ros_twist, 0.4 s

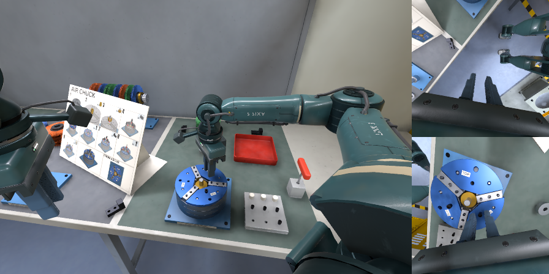R 433 -319 100, 0 0 -100, 97 -25 0, 19. L 399 31 259, 0 0 -100, -96 27 0, 22. Base. Head -37 34. Camera 100 -53 517, 66 -50 -57, -60 -80 0

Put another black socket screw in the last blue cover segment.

right_twist: {linear: {x: -0.165, y: -0.063, z: 0.033}, angular: {x: 0.00, y: 0.00, z: 0.00}}
right_gripper: {position: 0.019}
left_twist: {linear: {x: 0.000, y: 0.000, z: 0.000}, angular: {x: 0.00, y: 0.00, z: 0.00}}
left_gripper: {position: 0.022}
cmd_vel: {linear: {x: 0.000, y: 0.000}, angular: {z: 0.000}}
head: {pan: 0.00, tilt: 0.00}
